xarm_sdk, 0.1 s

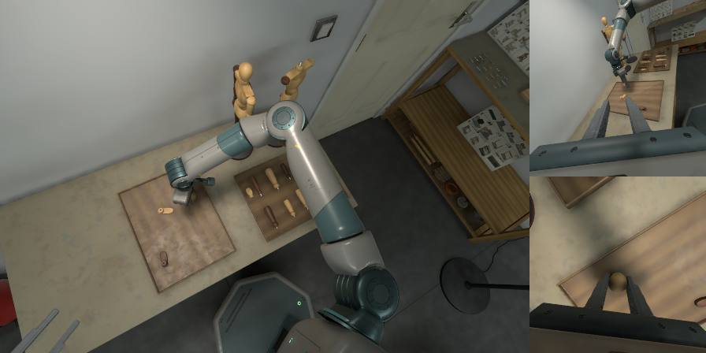R 620 -264 32, 0 0 -100, -36 93 0, 37. L 593 159 325, 14 -88 -45, -96 -1 -28, 38. Base. Camera 352 -104 1028, 7 -37 -93, -84 -53 14
right.set_servo_cartesian([620.2, -264.4, 32.5, -180.0, -0.2, -158.6])
right.set_gripper_position(248)
left.set_servo_cartesian([593.2, 159.0, 324.6, -147.9, -58.2, -117.3])
left.set_gripper_position(251)
base.move(0.0, 0.0, 0.0)

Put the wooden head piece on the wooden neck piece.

right.set_servo_cartesian([619.9, -264.4, 38.6, -179.9, -0.2, -158.7])
right.set_gripper_position(182)
left.set_servo_cartesian([593.3, 159.1, 324.6, -147.9, -58.1, -117.3])
base.move(-0.1, 0.0, 0.0)
